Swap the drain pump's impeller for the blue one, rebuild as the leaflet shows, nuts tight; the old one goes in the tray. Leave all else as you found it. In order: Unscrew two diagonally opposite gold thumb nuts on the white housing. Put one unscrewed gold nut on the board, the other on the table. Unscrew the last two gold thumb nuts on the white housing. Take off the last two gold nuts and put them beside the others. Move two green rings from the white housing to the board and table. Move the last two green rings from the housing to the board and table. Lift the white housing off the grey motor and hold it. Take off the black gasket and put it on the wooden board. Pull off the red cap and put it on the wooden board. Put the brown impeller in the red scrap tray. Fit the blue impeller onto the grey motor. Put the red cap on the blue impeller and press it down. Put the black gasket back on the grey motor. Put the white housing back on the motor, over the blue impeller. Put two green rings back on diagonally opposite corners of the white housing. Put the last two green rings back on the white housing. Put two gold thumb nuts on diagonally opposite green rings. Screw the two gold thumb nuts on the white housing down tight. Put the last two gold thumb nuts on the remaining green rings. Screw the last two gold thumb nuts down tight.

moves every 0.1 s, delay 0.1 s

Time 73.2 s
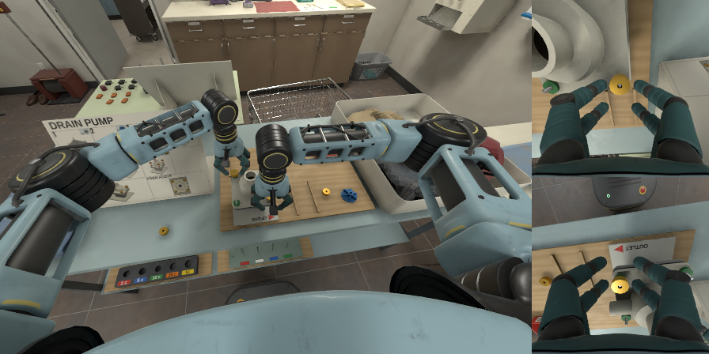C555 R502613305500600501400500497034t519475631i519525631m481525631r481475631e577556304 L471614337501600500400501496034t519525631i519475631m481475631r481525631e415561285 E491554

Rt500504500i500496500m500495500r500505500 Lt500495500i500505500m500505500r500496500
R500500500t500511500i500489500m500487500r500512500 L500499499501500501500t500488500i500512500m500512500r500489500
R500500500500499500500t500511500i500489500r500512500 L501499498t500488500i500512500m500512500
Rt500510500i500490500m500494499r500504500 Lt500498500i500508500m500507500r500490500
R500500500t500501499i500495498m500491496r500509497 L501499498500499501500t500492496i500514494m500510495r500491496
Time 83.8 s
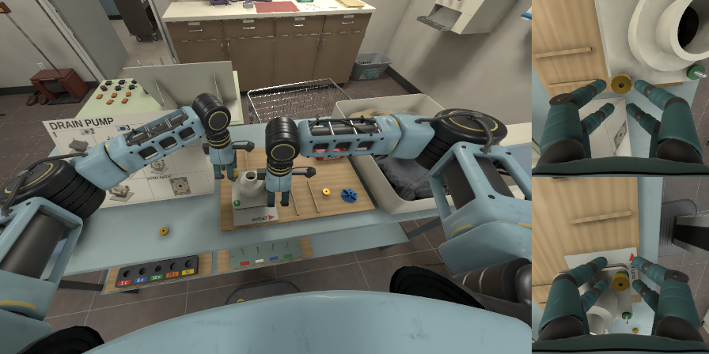C555 R505613310499600500493500400032t519475631i519524631m481526631r481475631e581553303 L467614332499600501493501400037t519527631i519474631m481482629r481518629e409564282 E491554

R495500489500575500500 L505500509500574500500t500498500r500505501
R492499489499575500500m500499500 L507500507500575500500
R490499491500575501500e491504503 L509500505500575500500m500498500
R490499493500572501500e491503503 L510500503500572500500
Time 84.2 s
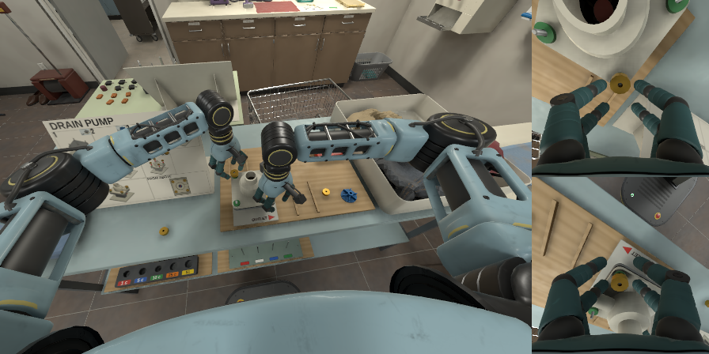C555 R503613307499600500419500442034t519475631i519525631m481526631r481475631e580556304 L468614336500600500419500442034t519525631i519474631m481476631r481524631e412561284 E491554

R493500496500553500500 L508500502500552501500
L504499500501529501500
R499500499500510500500
L500499499
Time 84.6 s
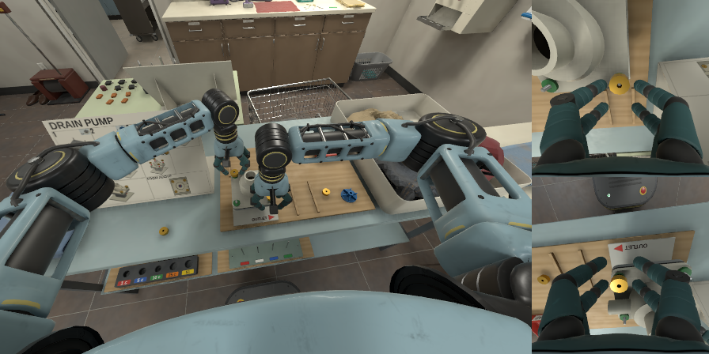C555 R501613305500600500400500495034t519475631i519525631m481525631r481475631e577556305 L471614337500600500400500496034t519525631i519474631m481475631r481525631e415560285 E491554

R500499499
Rt500504500i500495500m500496500r500504500 Lt500496500i500505500m500504500r500496500
Rt500511500i500488500m500489500r500511500 Lt500489500i500512500m500511500r500489500
R501500499t500511500i500488500m500489500r500511500 L501500498499500499500t500489500i500512500m500511500r500489500
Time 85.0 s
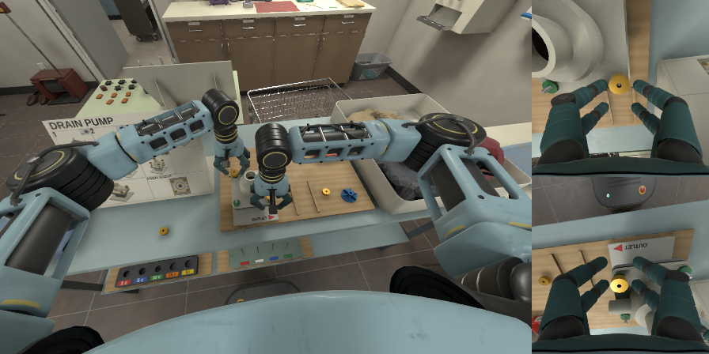C555 R501613306499600501400500496030t519477631i519523631m481523631r481476631e577556305 L471614337500600501400500496030t519523631i519477631m481477631r481523631e415560285 E491554

Rt500508500i500495500r500503500 Li500503499
Rt500501498i500495497m500493497r500508497 Lt500494497i500514494m500509496r500491496
R500500499499500500500t500508495i500484491m500480490r500521490 L500500499t500484492i500528486m500521489r500479489
R501500499499498500500t500516490i500472482m500468481r500534481 L500500499500497500500t500477487i500539477m500530480r500471480
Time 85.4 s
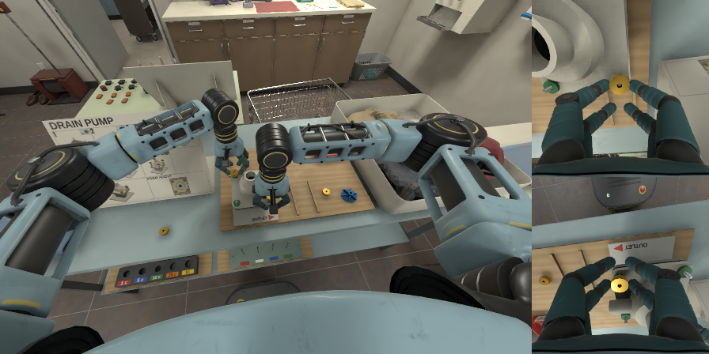C555 R501613306499600501400500496011t519486630i519513630m481518631r481479631e578556304 L471614337501600500400501497021t518518631i519480631m481489629r481511629e415560285 E491554

R504499499500478501500t500517490i500473482m500466479r500537478 L497499498500477500500i500537478m500523485r500477485
R507499500500454500500t500512493i500482488r500536479 L494499496500453500500t500475487i500539477m500523485r500477485e496502498
R509499502501435500500t500511494i500483489m500466480r500535480 L492498493500435500500t500475488m500522486r500478486e492502496
R509499504501427500500 L492498491500427500500e490502495
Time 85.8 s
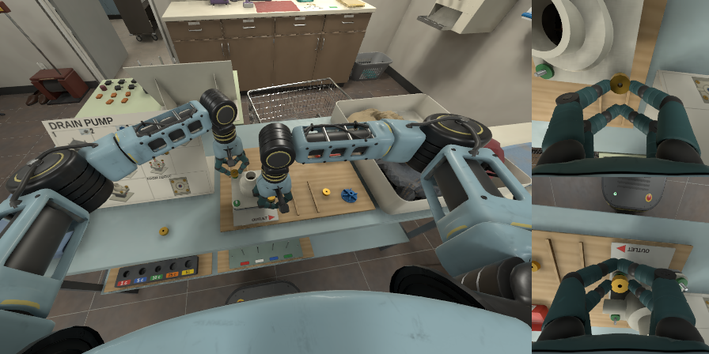C555 R503613306499600500406499465000t519492626i519502624m481517630r481481630e579556304 L470614336501600500406500465019t518517630i519482631m481495626r481505626e414561284 E491554

R508499507501425500500 L493498489500425500500
R506499509500425500500 L495498487500425500500
R503499510500425500500 L497498487500424500500
R501499511500428500500e499495501 L500498487500427500500
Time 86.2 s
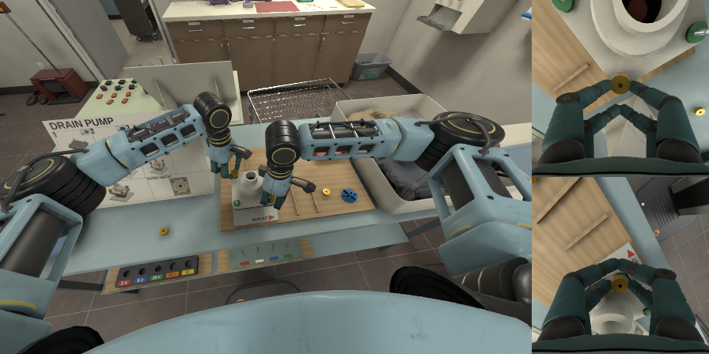C555 R506613309499600499468499405000t519492626i519502624m481517630r481481630e582555303 L467614333500600501468501405019t517517630i519482631m481495626r481505626e410562283 E491554

R500499508501447500500e499496501 L502499490500447499500
R499499504501471500500e499497501 L502499495500471499500
Re498499501
hold
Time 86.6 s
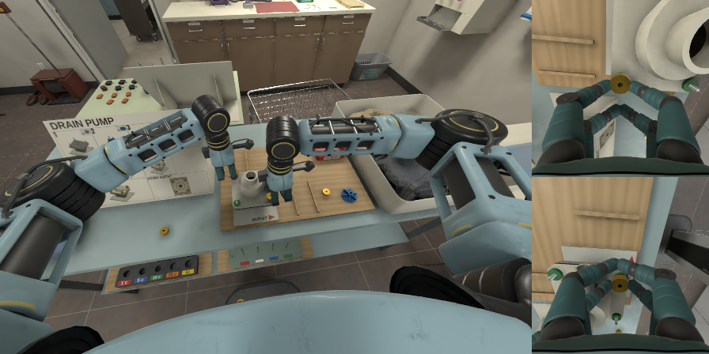C555 R506613312500600499525499403000t519492626i519502624m481517630r481481630e582554303 L467614331500600501524501403019t517517630i519482631m481495626r481505626e409565281 E491554

hold
R500499500 L502498500t501478490i499533482m500519488r500481488
R500499501t500507497i500489494m500472485r500529485 L503498501500499500500t501490497i500515495m500509496r500492496
Rt500495502i500505502m500489495r500513495 Lt500501500i500499500m500499500r500501500
R500499500500505501500t500485504i500520506m500504500r500497500 L503499502500503500500t500503500i500497500m500497500r500503500
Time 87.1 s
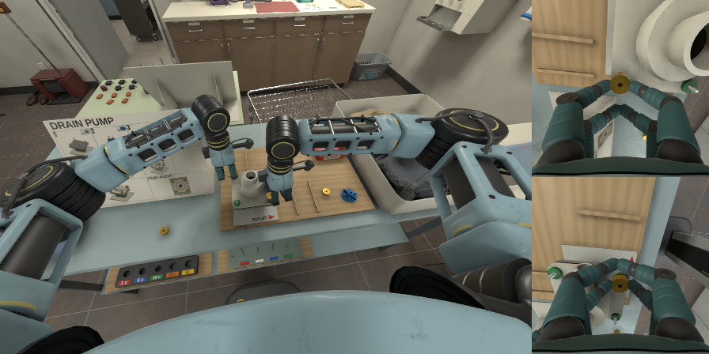C555 R506613312500600499526499403000t519492626i519502624m481517630r481481630e582553304 L467614331500600500525500403019t518518630i519482631m481494626r481505626e409565282 E491554

R500499496500526501500t500484505i500522507m500507501r500493501 L502499505500525500500t500504500i500496500m500496500r500504500
R500499492500550501500t500488503i500518505m500507501r500492501 L501499508500549500500t500506500i500494500m500489502r500512502
R499500488500567500500r500494501e499503500 L501499510500566499500t501506500i500496500m500487503r500514503e506491505
R497500487500573500500m500502500r500498500e497503501 L503499510500572499500t501504500m500487504r500513504e508490506
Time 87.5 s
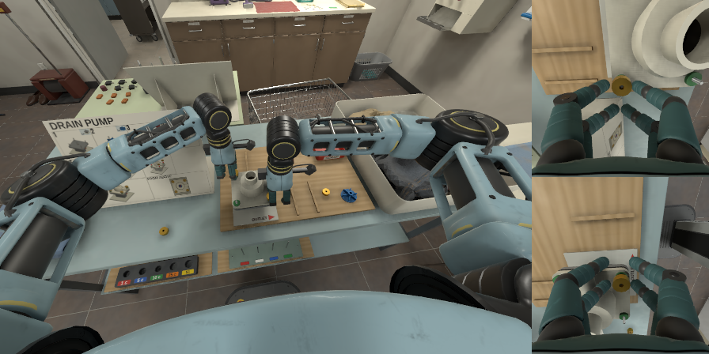C555 R506613311499600500501500400029t519477631i519521631m481524631r481477631e582554303 L468614332500600500501500400029t518523631i519477631m481489627r481510627e410564282 E491554

R494500488499574500500e494503502 L506499509501574499500t501500500m500491503r500509503e509490506
R492500489499575500500m500499500e491504503 L508499507501575500500
R490499492499575500500 L510499506501575500500m500497501
R490499494500571500500 L510500504500571500500
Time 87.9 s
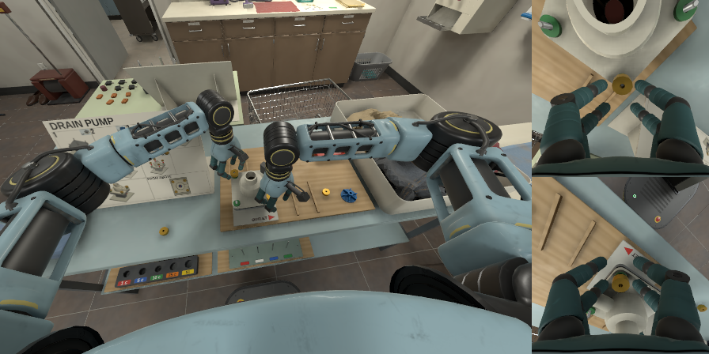C555 R504613307499600500424499436034t519475631i519525631m481526631r481475631e581555304 L469614336501600500424501435034t519526631i519475631m481477631r481523631e413561284 E491554

R492499497500550500500 L507499502500550500500r500501500
R496500498500527500500 L504499500500526500500m500499500
L501499499501509500500
hold
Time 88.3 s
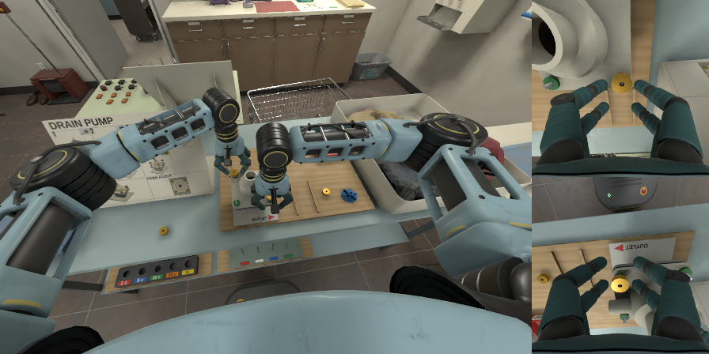C555 R501613306500600500400500496034t519475631i519525631m481525631r481475631e577556304 L471613337500600499400500494034t519526631i519475631m481476631r481524631e416560285 E491554

R500499499
Rt500506500i500494500m500494500r500506500 L500500498t500495500i500506500m500506500r500494500
R500499498500499501500t500512500i500488500m500488500r500512500 L499500497t500489500i500512500m500512500r500488500
R500499497t500512500i500488500m500488500 L499500496t500489500i500512500m500512500r500488500
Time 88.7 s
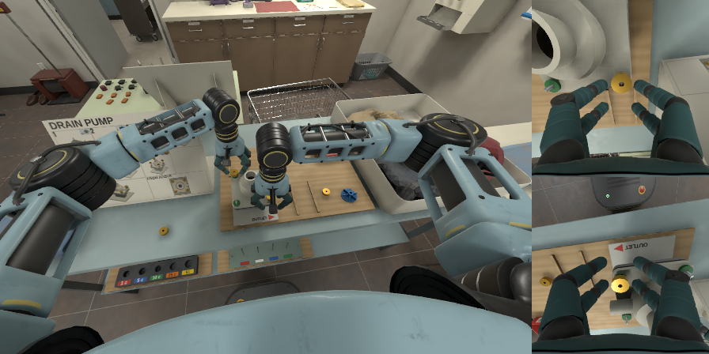C555 R501613306499600500400499498032t519476631i519524631m481524631r481476631e577556304 L471613337500600500400500496032t519525631i519476631m481476631r481524631e415560285 E491554

R500500497500499500500t500502499i500497499m500497499r500503499 Lt500496501i500505500m500502500r500498500
R500500497500499500500t500505497i500489495m500485494r500514494 Lt500492497i500514494m500511495r500489495
Rt500513492i500477487m500472485r500528486 Lt500483491i500529484m500524486r500477486
R500500498500495500500t500520489i500469480m500464478r500537479 L499500497500496500500t500476487i500537477m500532479r500468480
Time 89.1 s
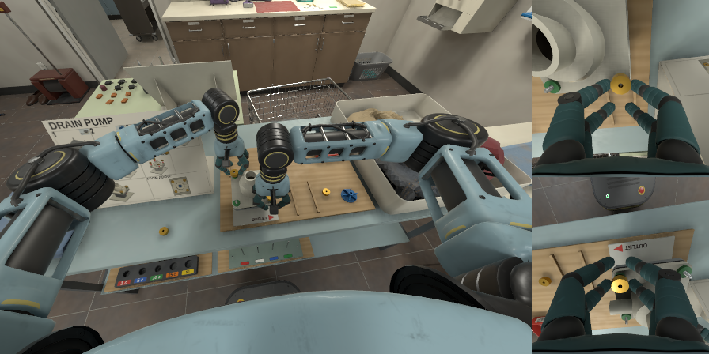C555 R501613305499600500400499497012t519485630i519514630m481519631r481480631e578556304 L471613337501600500400501496021t519519632i519481632m481486631r481514630e415560285 E491554

R504499499500475500500t500515492i500478485m500464478r500536479 L495499496500475500500m500523484r500477485
R507499501500452500500t500512494i500482488 L491499495500451500500t500474488i500538477m500524485r500476485e493501497
R509499504501434500500 L490499493500434500500e491501496
R509499506501427500500 L490499491500427500500
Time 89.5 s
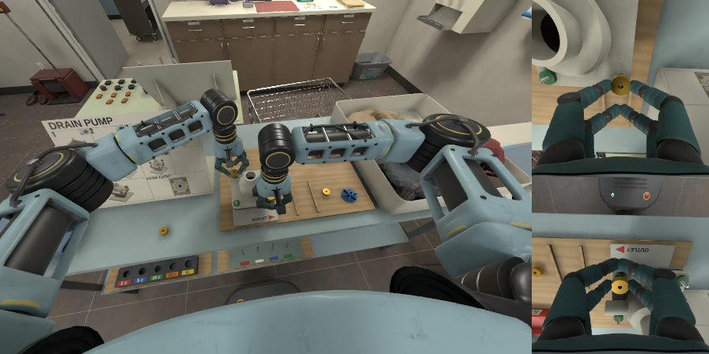C555 R503613305499600500404499472000t519493626i519503625m481517630r481481631e579556304 L470614336501600500404501472019t518518630i519483631m481495626r481505626e414560284 E491554

R507499508501425500500 L492499489500425500500
R505499510501424500500e504492499 L494499487500424500500
R502498511501424500500 L496499486499424500500
R500498511501428500500 L499499487500429499500
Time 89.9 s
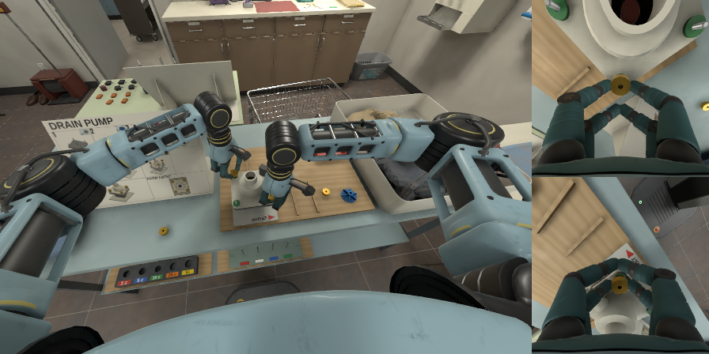C555 R506613308499600499459499409000t519492626i519503625m481517630r481481631e582555303 L467614333500600501460501408019t518518630i519482631m481495627r481505627e410562282 E491554

R498498507501449500500 L500499490500449499500
hold
hold
hold
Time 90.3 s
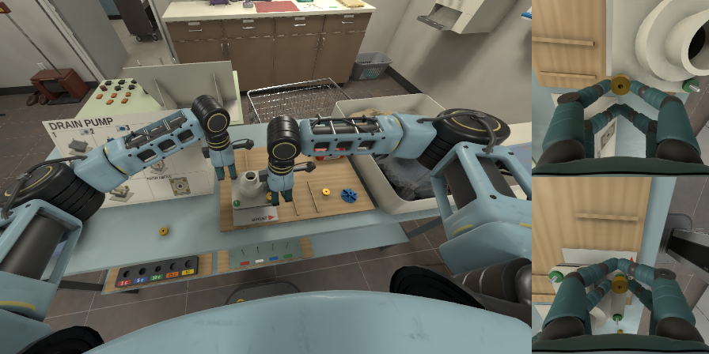C555 R506613311500600499524499403000t519492626i519503625m481517630r481481631e582553303 L467614331500600501524501403019t518518630i519482631m481495627r481505627e408565281 E491554

hold
R496498498500499501500m500466479 L500498498499500500500t501480492i499532483m500520488r500481488
R495498498t500506497i500490494m500473486r500528486 Lt500492497i500513495m500508496r500492496
Rt500494502i500506502m500490496r500511496 Lt500501500i500499500m500499500r500501500
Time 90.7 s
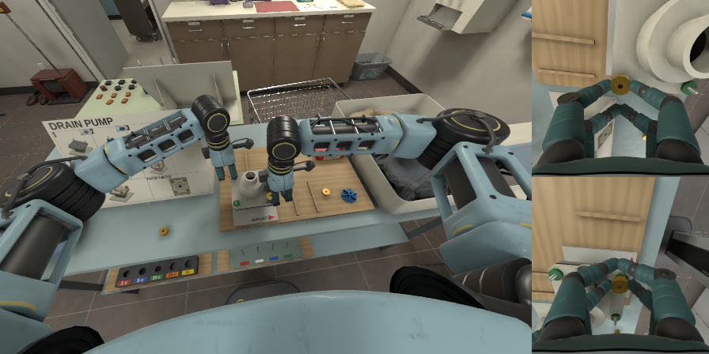C555 R506613311500600500525500403000t519492626i519503625m481517630r481481631e582553303 L467614330500600500525500403019t518518630i519482631m481495627r481505627e408565281 E491554

R495498497500504500500t500484504i500520506m500505500r500496500 L500498499500504499500t500503500i500497500m500497500r500503500
R496498494500525500500t500484504i500522506m500508500r500494500 L499498503500525499500t500505500i500496500m500496500r500504500
R497499490500548500500i500517504m500508500r500494500 L498498507500548500500t500508500i500495499m500487502r500512502e504492504
R498500489500566500500 L500499510500566500500t500504501m500486503r500514503e507490506
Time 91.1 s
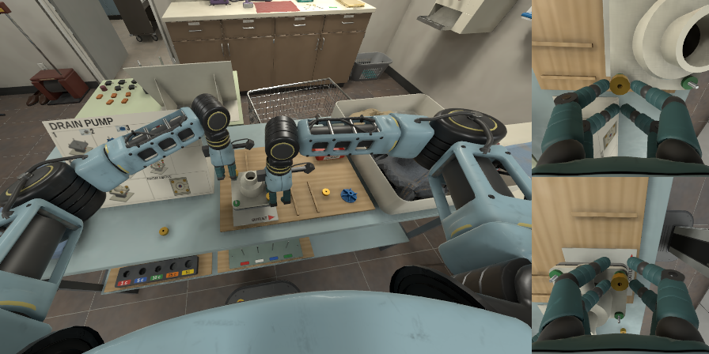C555 R505613311500600500511500401026t519478630i519520630m481522631r481477631e581553303 L467613331500600500510500401028t518522630i519478631m481491628r481509627e409565281 E491554

R498500488499573500500m500502500r500498500 L503500511500573500500m500487503r500513503e509489507
R495500489499575500500r500500501 L506500510500575499500i500499500m500492502r500509502
R492499490499575500500m500499500r500501500e493502503 L508500508500575500500
R490499492500575500500 L509499505501575499500r500503501
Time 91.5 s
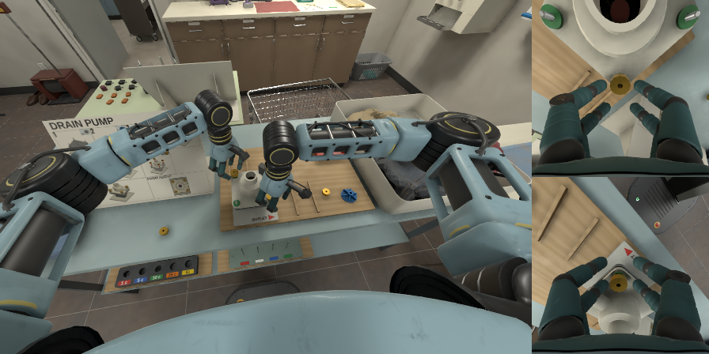C555 R504613307499600500432499427033t519475631i519525631m481526631r481474631e580555303 L468613335500600499432500427034t518525631i519475631m481477631r481523630e411561283 E491554

R490499494500570500500 L510499503501571500500m500498500
R493499497500550500500 L507499501501550500500
R496500498 L504499500500526500500
R499500499500509500500
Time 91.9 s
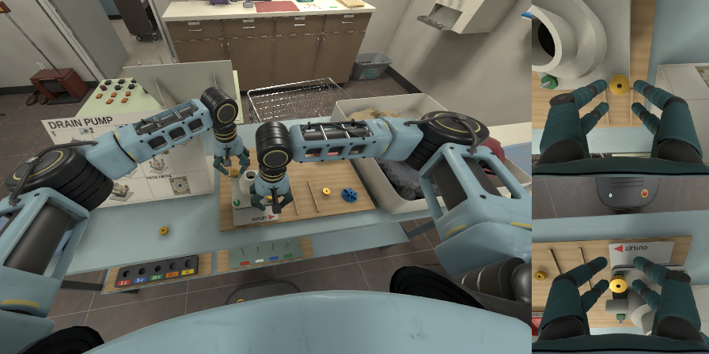C555 R501612305499600500400499492033t519475631i519525631m481525631r481475631e577555305 L471613337500600500400500493034t518525631i519475631m481475631r481525631e414560285 E491554

hold
hold
hold
R501500500t500505500i500495500m500495500r500506500 L500500498501499500500t500494500i500505500m500506500r500494500
R502501500500499500500t500511500i500489500m500489500r500512500 L501500498t500488500i500511500m500512500r500488500
